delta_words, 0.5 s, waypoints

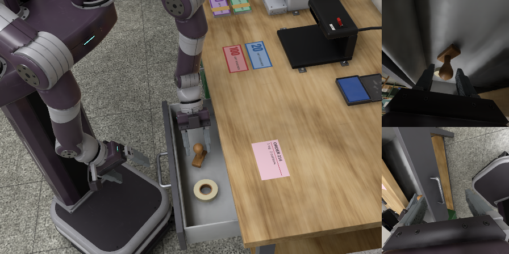R -256 960 690, 50 84 19, -84 53 -12, 94. L -71 1014 792, 8 83 -55, 99 0 13, 52. Camera 1771, -7 75 66, 100 9 0

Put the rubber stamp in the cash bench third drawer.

R right 0 tipaway 0 L left 1 up 103 away 4 tipaway 0 open 42
